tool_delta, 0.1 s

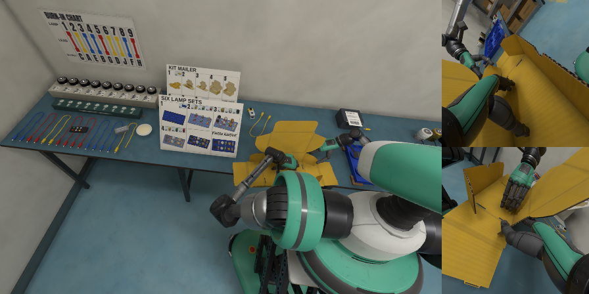R 570 920 600, -8 100 0, -100 -8 4, 59, tips 73 71 89, 21 137 105, 5 154 102, -18 147 95, -40 123 85. L 379 931 521, 2 97 23, -100 2 1, 96, tips 13 11 122, 21 -106 124, 2 -99 126, -12 -107 122, -28 -105 102. Base. Camera 1746, 4 82 58, 100 -5 0

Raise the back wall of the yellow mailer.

R508505501499501498502t500500500i505507491m500500500r500500500l500500500 L502504512497501501499t501496501i500500500m502499501r500501500l500500500 B500500500
